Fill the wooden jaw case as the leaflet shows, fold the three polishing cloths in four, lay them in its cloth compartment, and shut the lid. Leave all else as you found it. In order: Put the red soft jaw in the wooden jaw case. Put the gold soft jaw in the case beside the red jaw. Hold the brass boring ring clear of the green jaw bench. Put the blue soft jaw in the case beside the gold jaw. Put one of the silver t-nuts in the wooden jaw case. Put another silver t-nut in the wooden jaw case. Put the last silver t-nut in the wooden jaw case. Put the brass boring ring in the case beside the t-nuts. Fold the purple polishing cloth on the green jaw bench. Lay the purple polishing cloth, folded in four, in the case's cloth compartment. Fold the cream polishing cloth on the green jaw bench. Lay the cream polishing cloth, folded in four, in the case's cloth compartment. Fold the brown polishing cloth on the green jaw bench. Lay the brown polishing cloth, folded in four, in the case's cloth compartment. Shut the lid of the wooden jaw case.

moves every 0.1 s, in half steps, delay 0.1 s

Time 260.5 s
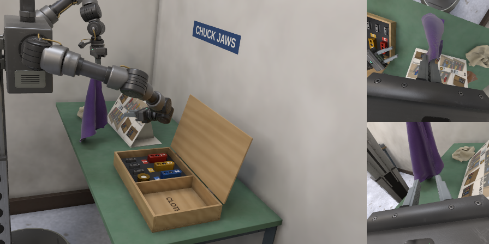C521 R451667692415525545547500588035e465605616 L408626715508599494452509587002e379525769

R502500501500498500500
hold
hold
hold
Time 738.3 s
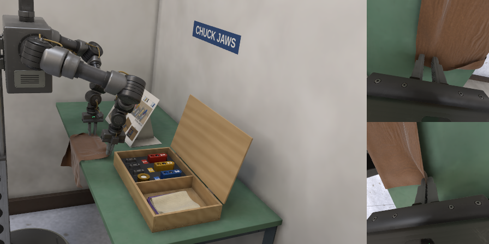C521 R433717674480597510590514542002e462613619 L398722739500600500409499458025e384616787

L510502507
L510502507
L511502508
L510504507
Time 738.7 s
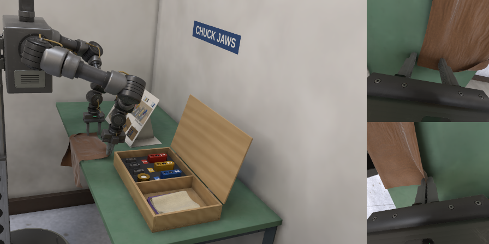C521 R433717674480597510590514542002e462613619 L399722740500600500409500458050e384615787

hold
L503506502
hold
hold
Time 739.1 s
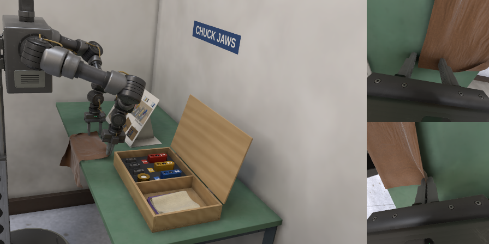C521 R433717674480597510590514542002e462613619 L400722741500600500409500458051e384615787

hold
hold
hold
hold
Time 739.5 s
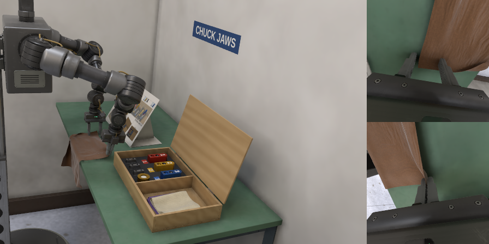C521 R433717674480597510590514542002e462613619 L400722741499600500409499458051e384615787

hold
hold
hold
hold
